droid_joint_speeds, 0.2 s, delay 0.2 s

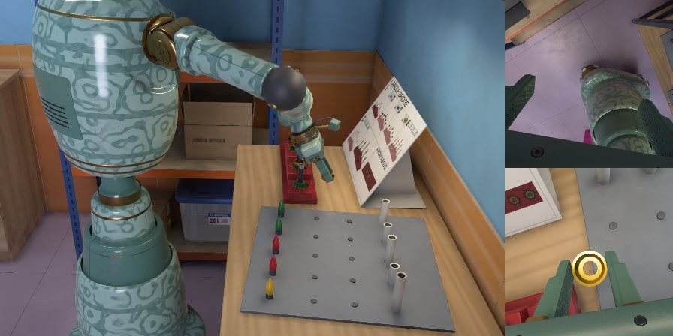R joints 17 86 -49 121 55 -79 -51, 351 -495 131, 31 -40 -87, -79 -61 0, 35. L joints 83 59 -91 119 110 -100 91, 398 262 211, 0 0 -100, 0 -100 0, 110. Torso joints 378. Base. Camera -768 -1257 849, 65 60 -47, 69 -72 1

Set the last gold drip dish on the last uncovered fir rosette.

[0.31, -0.66, -0.02, 0.15, 0.48, -1.24, 0.69, 0.73, 0.00, 0.00, 0.00, 0.00, 0.00, 0.00, 0.00, 0.00, 0.000, 0.000, 0.000, 0.00]
